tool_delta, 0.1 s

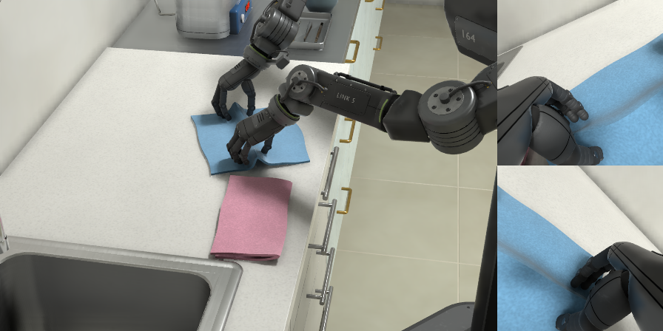R -50 870 1552, 0 99 -13, -98 -3 -21, 36, tips 13 9 105, 18 55 106, 4 62 105, -10 58 102, -23 60 92. L -17 870 1399, -9 97 24, 98 4 21, 37, tips 13 -12 104, 17 -58 105, 4 -65 105, -10 -64 102, -23 -55 92. Camera 886, -1 54 84, 100 2 0

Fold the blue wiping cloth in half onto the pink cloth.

R499501504499500500489t500506500i500494500m500495500r500495500l500495500 L499500504500500500491t499495500i500506500m500504500r500504500l500505500
